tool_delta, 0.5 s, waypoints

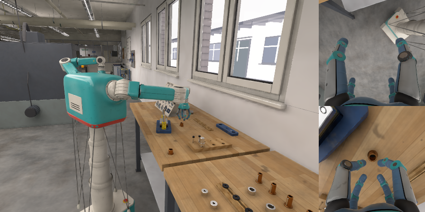R 191 458 1350, -1 100 -1, 100 1 10, 40, tips 0 -26 123, 26 0 123, 0 27 123, -27 0 123. L -516 251 1672, 0 100 0, 72 0 -69, 126, tips 0 73 123, 73 0 123, 0 -73 123, -73 0 123. Base. Camera 529, 0 26 97, 100 -1 0

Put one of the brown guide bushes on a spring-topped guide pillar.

R512491541499499500499t500500500i500500500m500500500r500500500 L500500500 B500500500
